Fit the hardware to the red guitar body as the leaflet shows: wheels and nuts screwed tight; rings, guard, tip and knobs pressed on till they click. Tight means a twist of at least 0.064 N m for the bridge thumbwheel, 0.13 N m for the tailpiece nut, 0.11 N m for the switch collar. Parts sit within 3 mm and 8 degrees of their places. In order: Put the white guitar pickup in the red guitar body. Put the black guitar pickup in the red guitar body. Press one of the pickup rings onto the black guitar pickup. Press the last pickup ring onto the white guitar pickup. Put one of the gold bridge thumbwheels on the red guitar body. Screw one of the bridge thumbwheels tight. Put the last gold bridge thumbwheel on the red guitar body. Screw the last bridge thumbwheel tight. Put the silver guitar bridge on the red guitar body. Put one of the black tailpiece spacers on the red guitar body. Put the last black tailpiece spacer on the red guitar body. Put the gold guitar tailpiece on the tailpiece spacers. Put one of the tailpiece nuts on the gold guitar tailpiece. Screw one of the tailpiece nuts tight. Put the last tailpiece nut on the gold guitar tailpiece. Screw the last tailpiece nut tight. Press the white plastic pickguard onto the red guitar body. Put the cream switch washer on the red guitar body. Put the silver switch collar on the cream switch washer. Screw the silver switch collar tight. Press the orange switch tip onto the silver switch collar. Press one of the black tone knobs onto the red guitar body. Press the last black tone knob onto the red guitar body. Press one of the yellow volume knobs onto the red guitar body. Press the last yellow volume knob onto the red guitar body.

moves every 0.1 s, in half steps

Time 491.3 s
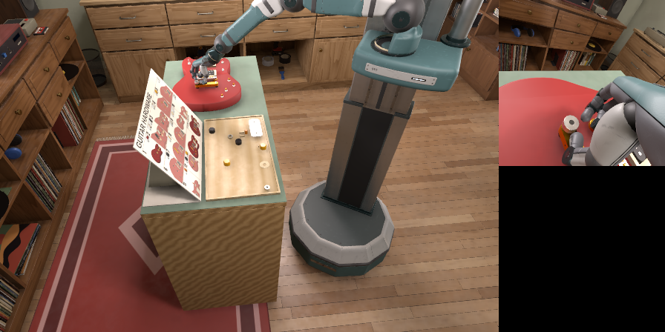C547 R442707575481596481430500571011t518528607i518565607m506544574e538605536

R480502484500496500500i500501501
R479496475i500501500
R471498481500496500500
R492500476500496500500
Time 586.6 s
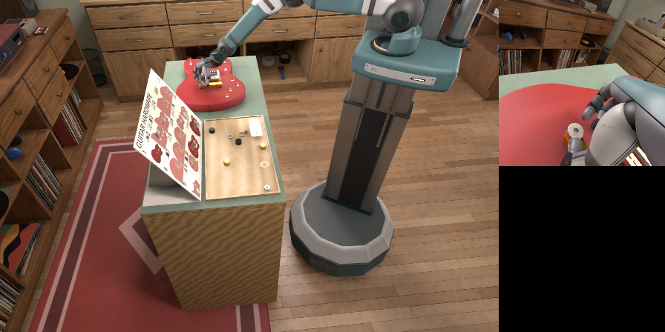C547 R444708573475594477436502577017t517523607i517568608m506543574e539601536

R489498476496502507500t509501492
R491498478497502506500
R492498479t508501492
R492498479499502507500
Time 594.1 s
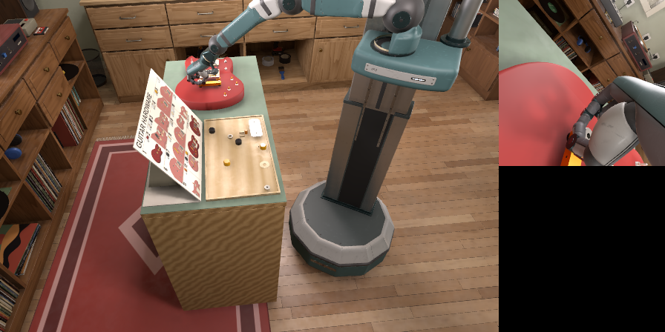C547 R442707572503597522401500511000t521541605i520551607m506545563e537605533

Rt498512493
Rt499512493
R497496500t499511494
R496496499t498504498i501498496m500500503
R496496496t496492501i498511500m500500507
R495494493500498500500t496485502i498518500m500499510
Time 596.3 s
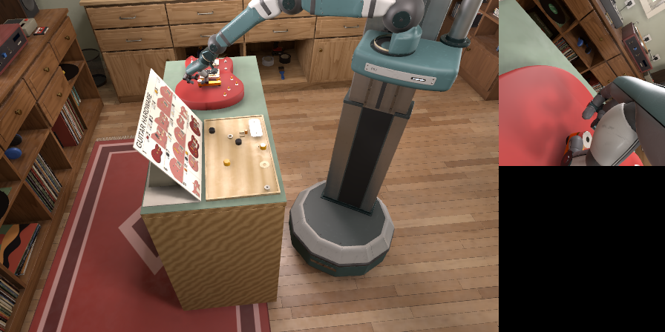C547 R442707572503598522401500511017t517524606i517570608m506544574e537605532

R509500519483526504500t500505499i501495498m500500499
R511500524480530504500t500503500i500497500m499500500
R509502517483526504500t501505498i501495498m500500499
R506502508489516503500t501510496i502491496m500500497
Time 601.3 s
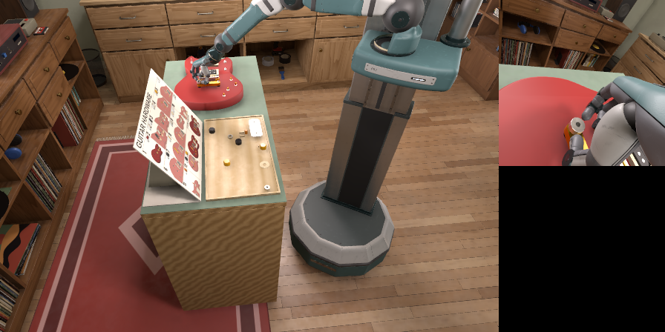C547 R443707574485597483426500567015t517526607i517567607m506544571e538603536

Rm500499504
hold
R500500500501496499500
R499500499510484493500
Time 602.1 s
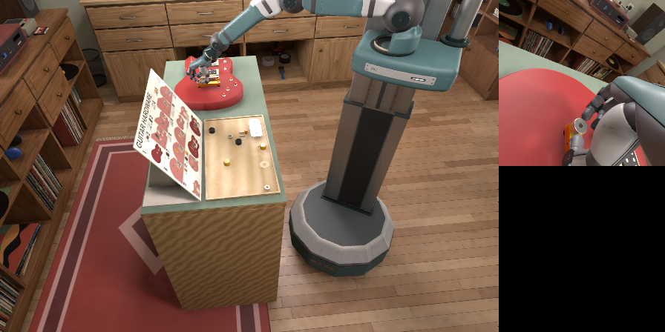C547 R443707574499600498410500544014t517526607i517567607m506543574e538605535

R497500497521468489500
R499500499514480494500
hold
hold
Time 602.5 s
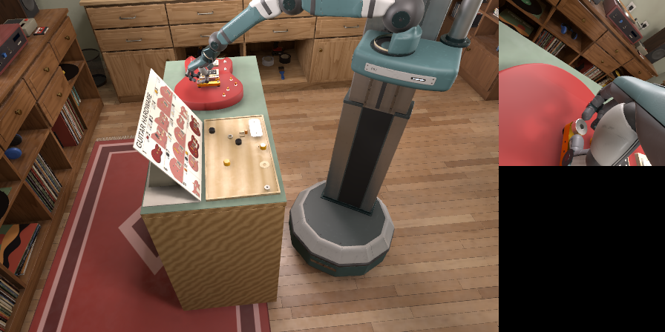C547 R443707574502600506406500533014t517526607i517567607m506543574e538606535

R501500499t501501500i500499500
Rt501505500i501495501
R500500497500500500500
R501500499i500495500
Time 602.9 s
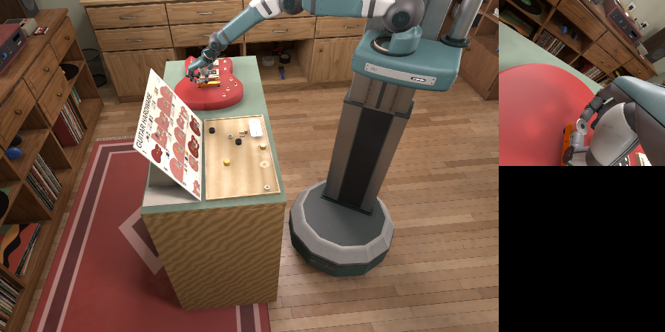C547 R443707574502600506406500533008t518530607i518563608m506543574e538606534

Rt500502500i500494500
Rt500497500i500499500
Rt500503498i501494497m500500499
Rt501510495i502489493m500500497
R501500501499502501500t501515493i503485491
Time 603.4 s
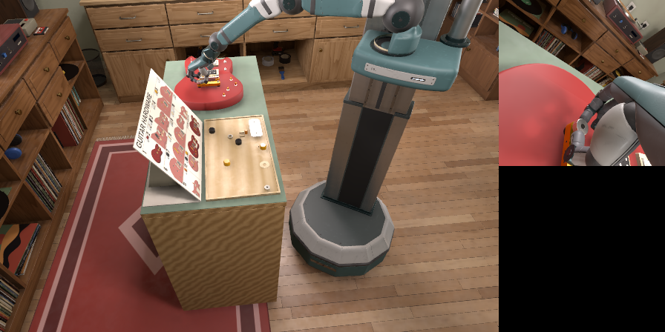C547 R443707574502600506406500533006t517531606i518561608m506544573e538606534

R501498501492512503500m500500497
R501498501486522506500t502513494i503485492m500500497
R501498501483526509500t502514493i503483491m500500497
R501498501483526509500m500500497
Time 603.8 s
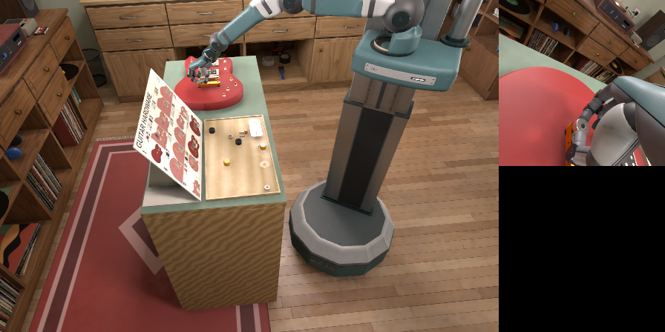C547 R443707574499600498410500544005t516532606i519560608m506544569e538606535

R501498501483526509500t503515492m500500497
R500500500485526511500i501484490m500500497
R500500500490518507500
Rt505515492m500500497
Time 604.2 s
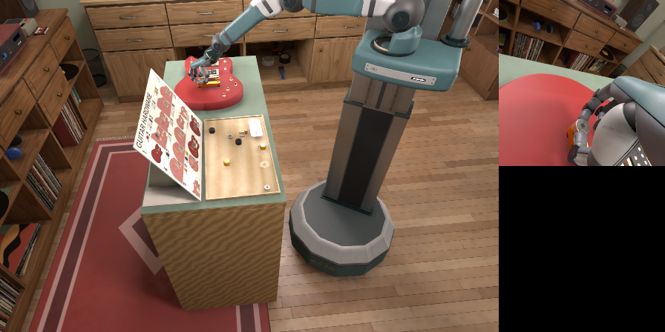C547 R443707573492599488419500558005t514532606i519560608m506544565e538605535

hold
hold
Rt506515491m500501499
R501500501499502501500
R503500503495512506500
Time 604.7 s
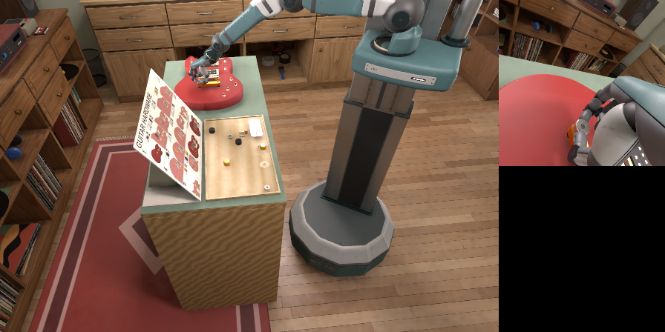C547 R443707573492599488419500559005t514532606i519560608m506544563e538605535

R503500503488520510500
R503500503485526513500
R503500503486524515500
R503498503491516510500
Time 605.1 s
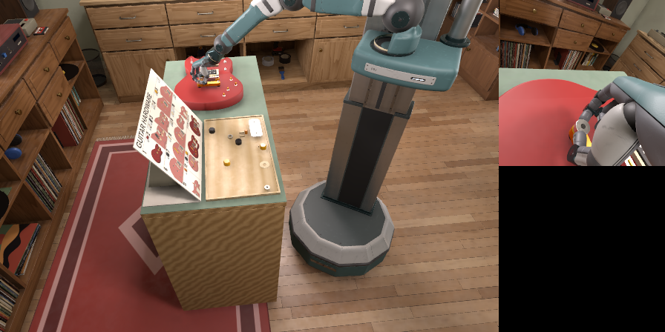C547 R442707573481596481429500570005t515533606i519560608m506545562e538603536

hold
Rt507515492i503484491
hold
R503498503499502501500
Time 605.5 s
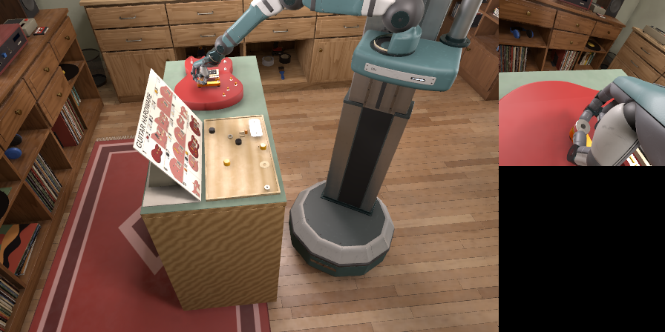C547 R442707573479596480431500572005t515532606i518560608m506545562e538603536

R504498504495510506500
R506498503491516510500
R506496503489518515500
R504496501489518515500
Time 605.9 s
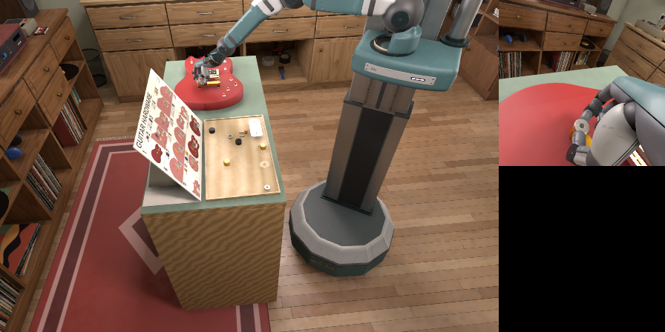C547 R443707573472593477437500578005t517532607i518560608m506545562e538602536

R501496499493512510500
hold
R499494499
hold
Rt504511495i503488493
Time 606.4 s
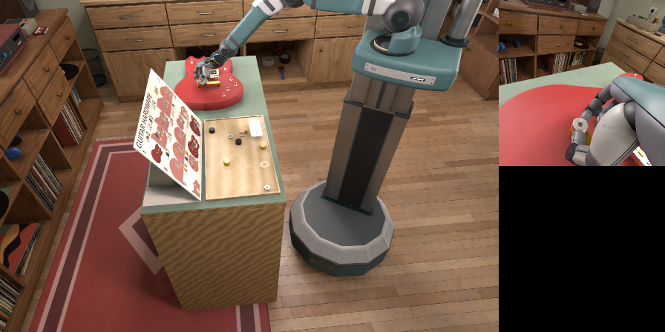C547 R443707573466591476442500581005t517533606i518560609m506545562e539601536

Rt501504498i501496498
R499496499t500499500i500501500
Rt500497501i499503500
Rt500494500i499504499
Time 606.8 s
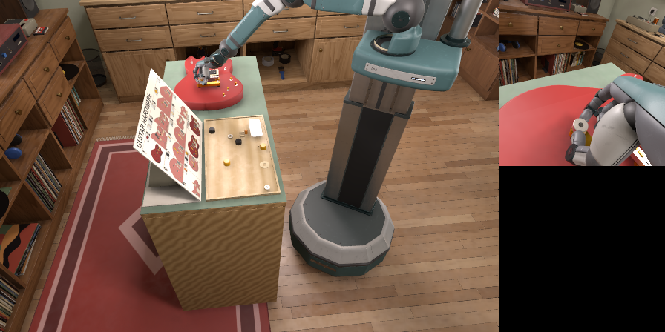C547 R443707573466591476442500581008t517531607i518563609m506545562e539601536

R500500503t499490500i498509499m500499505
Rt500493499i499509498m500498507
Rt500497499i499504499m500499509
Rt501501500m500500506
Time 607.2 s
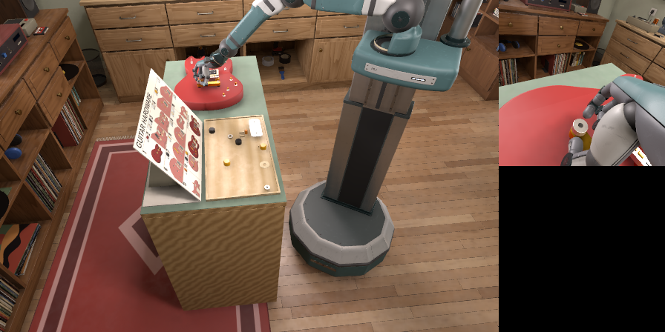C547 R443707573466591476441500581020t517523606i517572607m506543569e539601536

Rm500501504
Ri500499500m500501502
Rm500500502
hold
R501496499
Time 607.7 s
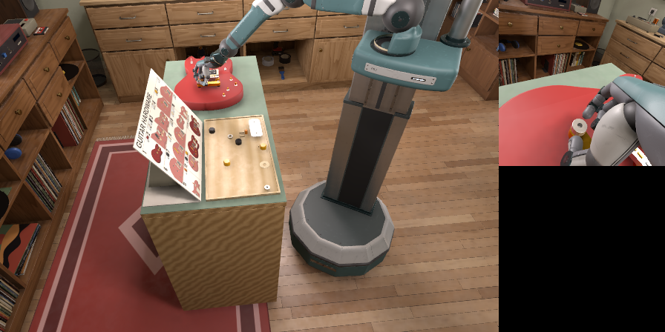C547 R443707573466591476442500581018t517524607i517570607m506543574e539601536

R504478493t500502499i501497499m500500499
R509462478501496499500t500499500i500500501m500501500
R522464447503490497500t500503499i500497499m500500499
R538480415503484494500t500500501i500500501m500500501
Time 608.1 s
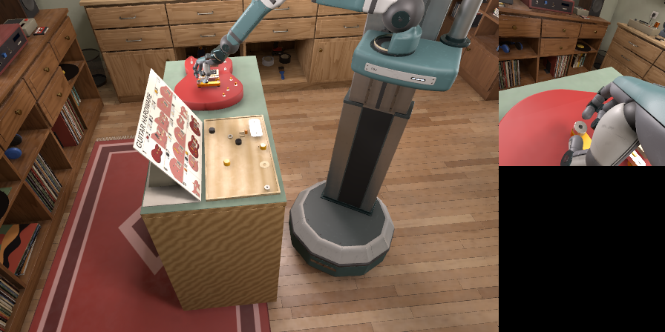C547 R445701568468591476439499579017t517525606i517569608m506544574e539592534

R547494399504482493500
R550504396504480493500t500499500
R550508396505478494500
R548510392505478494500
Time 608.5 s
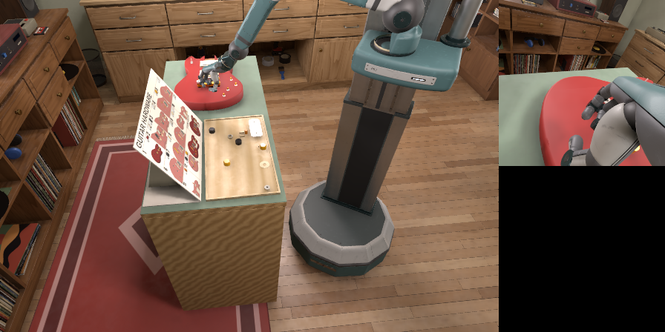C547 R455701548475594475429499570016t517525606i517569608m506543575e539581527

R548510392505478494500
R547512391505476494500
R547510391505476494500
R549510390504474496500
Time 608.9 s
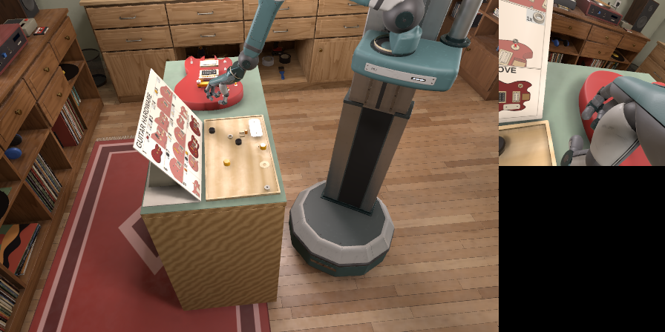C547 R466704527482595475418499557016t517525606i517569608m506543575e538575517

R548510392504474496500
R548512392504474496500
R547510391506472497500
R548510392506472497500
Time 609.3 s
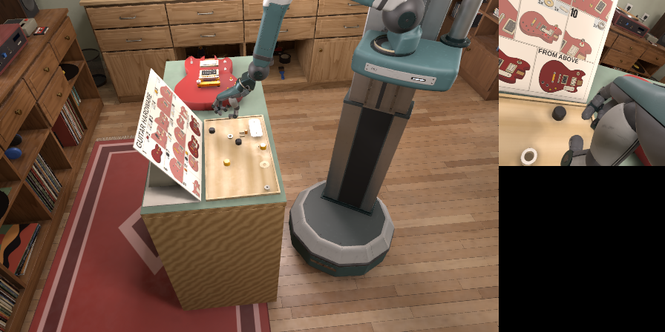C547 R476706505489597477409499541016t517525606i517569608m506543575e537573507

R548510392506470497500
R548510392506470497500
R549510390506468497500
R549510390504468498500
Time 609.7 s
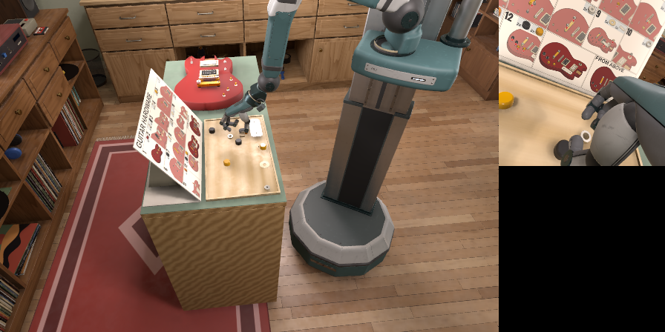C547 R486708484496598480402500520016t517525606i517569608m506543575e538572494

R549510390506468500500
R549510390506466500500
R549510390506466500500
R551510389506466500500
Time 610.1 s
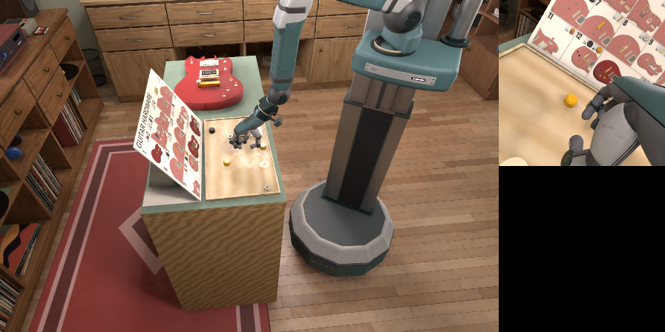C547 R496710463500599484400499496016t517525606i517569608m506543575e540572480

R552512390506466500500
R551510392506466500500
R548510395504468501500
R544508402504470501500
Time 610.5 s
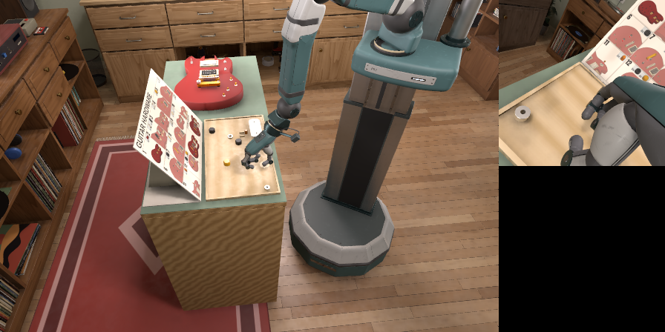C547 R506712442503599488404500472016t517525606i517569608m506543575e544574466

R535506426503478500500
R524504451503484500500
R513502474
hold
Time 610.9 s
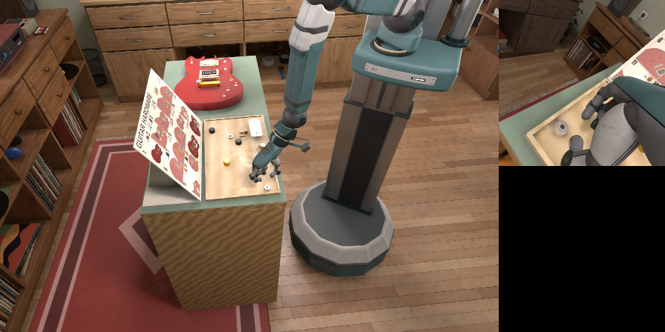C547 R511713431504599491408500461016t517525606i517569608m506543575e548575459

hold
hold
R501514487500498500500
R502530477500496500500
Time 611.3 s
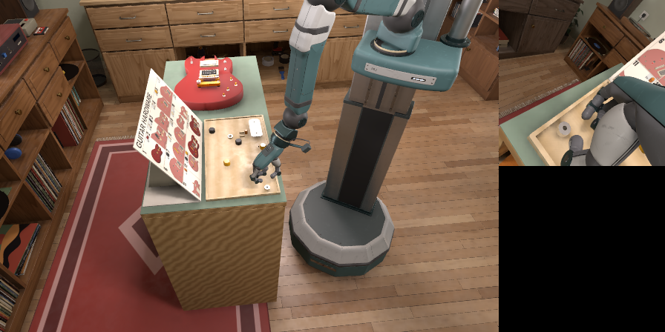C547 R512714430504599491408500460016t517525606i517569608m506543575e548575458

R502536480
R501532493
R500518500499500501500
hold
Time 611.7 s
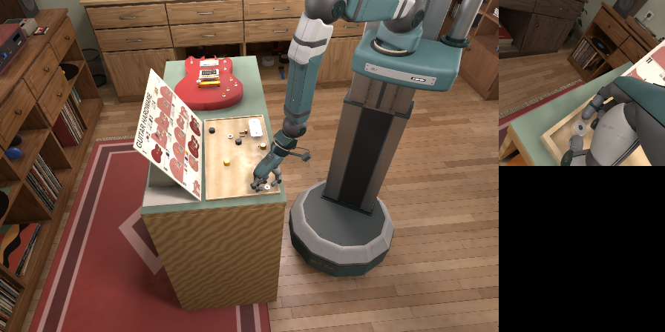C547 R512721428505599491409500459016t517525606i517569608m506543575e547582456

hold
hold
R500500500t500505500i500495500
hold
R501500499i500495499
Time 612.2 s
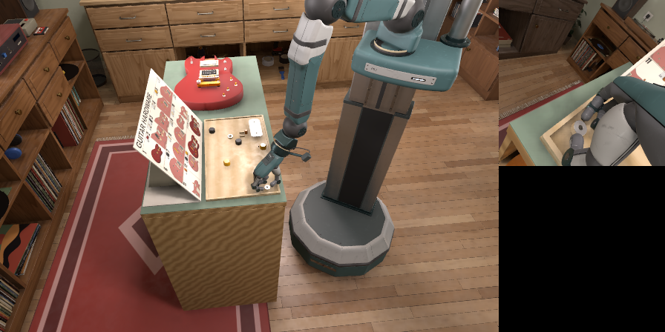C547 R512721427504599490409500459011t517528606i517565608m506543575e547582456

Ri501495500
Ri501495500
Rt500502500i500495500
Rt500499500i500499499m500500499
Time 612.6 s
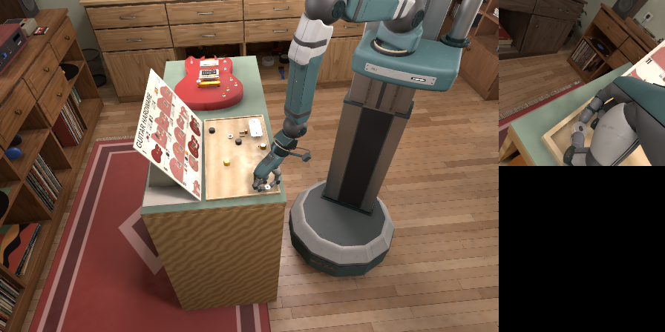C547 R512720427504599490409500458008t517530606i518561608m506543575e547582455

Rt500502499i500498498m500500497
hold
Rt501504499i501496499m500500497
Rt501502499i501496499m500500497
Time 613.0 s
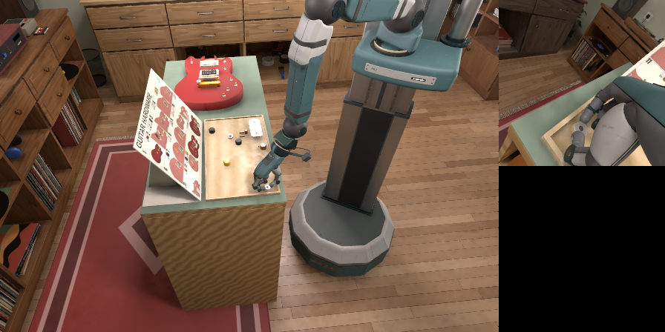C547 R512721427504599490409500459007t517531606i518561608m507544572e547582455

Rt500501499i500497499m500500497
Rm500500497
hold
R500498500
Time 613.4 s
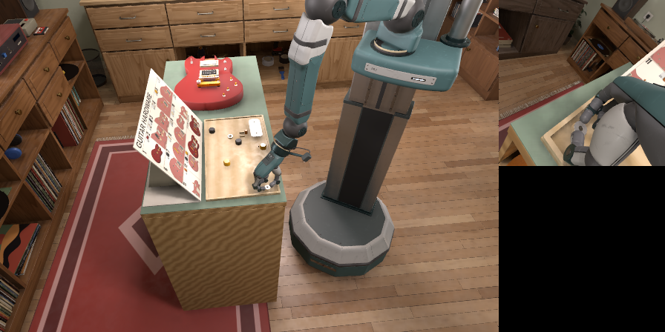C547 R512720427504599490409500458007t518531606i518561608m507544568e547582455

R500496500
R500492500
R500490500
R500488500
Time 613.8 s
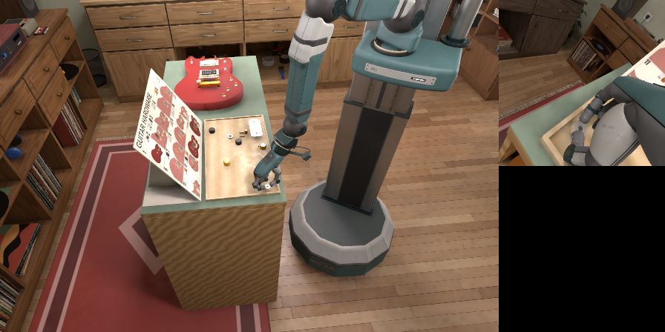C547 R512719427504599490409500459007t518531606i518561608m507544568e547580456

R500490500
hold
hold
hold
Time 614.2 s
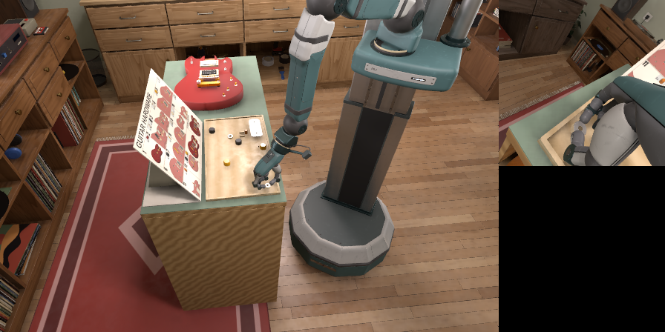C547 R512718427504599490409500459007t518531606i518561608m507544568e547579456

R495484514500504500500
R489470533500508500500
R479466565500514500500
R471474587500520500500
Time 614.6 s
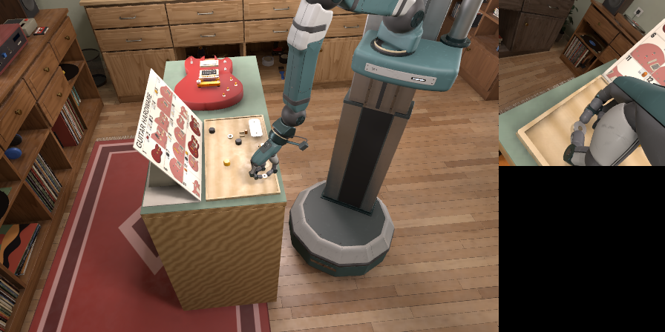C547 R509713436503599490406500465007t518531606i518561608m507544568e546575461

R467484600500524500500
R465488606501526499500
R465492609501526499500
R466492610500526500500
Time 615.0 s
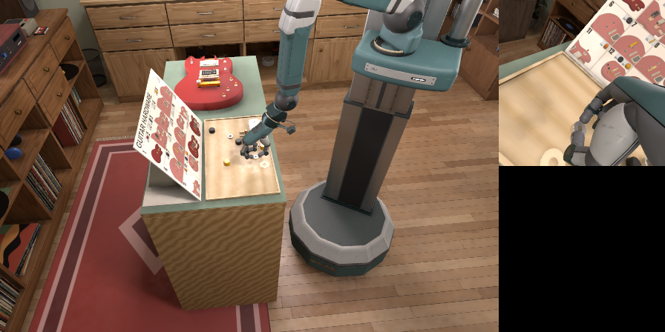C547 R502710457502599489401500483007t518531606i518561608m507544568e542571474

R465492612501526501500
R465492612501526501500t499502500i501496498
R463492610500526500500i501495498m500500499
R463492610500526500500t499503499
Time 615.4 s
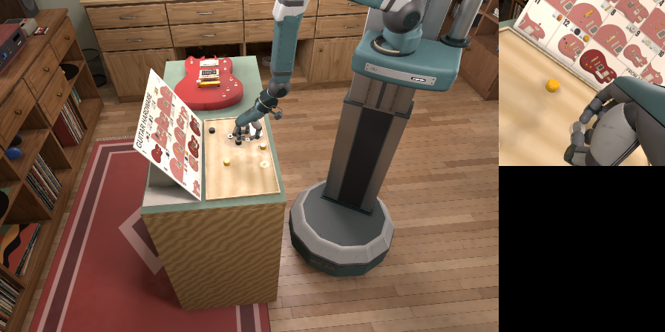C547 R495709479500599489400500502006t517531607i518560608m507544567e539570488

R465492612501524499500i501495498m500501498
R466494613503524500500m500501498
R465492612501524501500t500503498
R466492610500524500500m500500499
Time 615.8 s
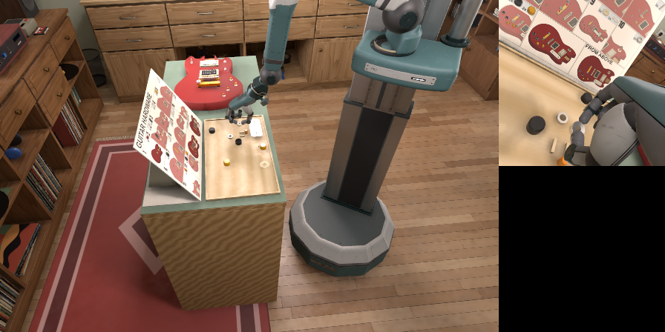C547 R488707501498599490402500519006t518531607i518560608m507545565e538570502

R468492609500522500500
R468492609500522500500
R468492612501522501500
R466492613501520501500
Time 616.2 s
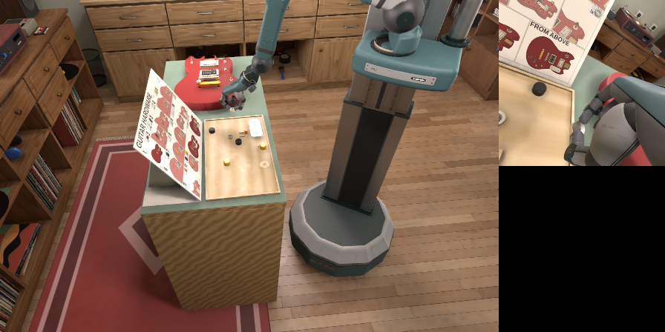C547 R481706523496599490406500534006t518531607i518560608m507544565e539570514

R466492610501518501500
R465492609500518500500
R468492609500518500500
R469492610500518500500
